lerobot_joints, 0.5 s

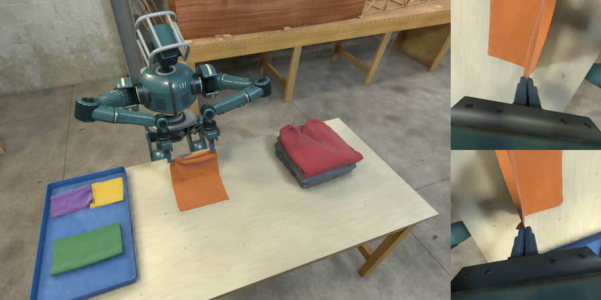R joints 118 29 -118 129 -94 66 8, 363 -89 965, 24 0 -97, 97 0 24, 2. L joints 105 42 -106 132 -99 79 0, 365 131 967, 24 0 -97, -97 1 -24, 2. Torso joints 393. Base. Camera 1325 -137 1938, -67 24 -70, 33 94 0
{"right_j1.pos": 117.7, "right_j2.pos": 29.1, "right_j3.pos": -117.6, "right_j4.pos": 129.2, "right_j5.pos": -93.6, "right_j6.pos": 66.2, "right_j7.pos": 8.2, "right_grip.pos": 2, "left_j1.pos": 105.3, "left_j2.pos": 42.5, "left_j3.pos": -105.6, "left_j4.pos": 132.3, "left_j5.pos": -99.0, "left_j6.pos": 78.7, "left_j7.pos": 0.3, "left_grip.pos": 2, "t1.pos": 392.5, "forward.pos": 0.0, "left.pos": 0.0, "turn_left.pos": 0.0}

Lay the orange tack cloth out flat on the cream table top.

{"right_j1.pos": 110.8, "right_j2.pos": 25.7, "right_j3.pos": -121.4, "right_j4.pos": 134.6, "right_j5.pos": -102.6, "right_j6.pos": 64.3, "right_j7.pos": 19.4, "right_grip.pos": 2, "left_j1.pos": 97.7, "left_j2.pos": 41.8, "left_j3.pos": -110.5, "left_j4.pos": 138.6, "left_j5.pos": -108.2, "left_j6.pos": 76.8, "left_j7.pos": 9.1, "left_grip.pos": 0, "t1.pos": 393.3, "forward.pos": 0.0, "left.pos": 0.0, "turn_left.pos": 0.0}
